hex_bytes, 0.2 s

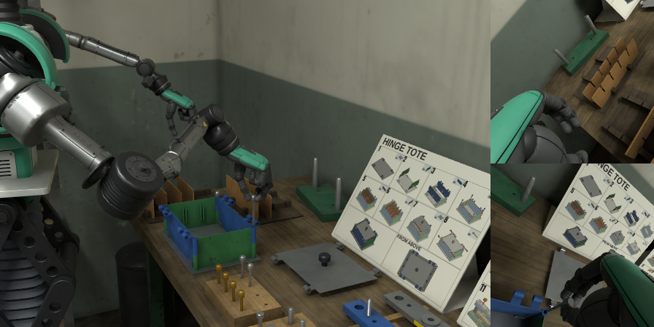R 17 502 1317, 2 100 -1, 99 -2 17, 4, tips 15 36 124, 24 55 125, 6 55 125, -10 43 56, -22 42 51. L -194 463 1764, 0 100 0, -100 0 1, 31, tips 15 -24 124, 23 -70 125, 6 -70 125, -10 -40 66, -21 -39 59. Base. Camera 664, 0 31 95, 100 0 0

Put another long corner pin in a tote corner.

7FD7FE824800800800FFF800800800800800800800800800800800800800800800800800800800800800AE5800800800800800800800800800800800800800800800800800800
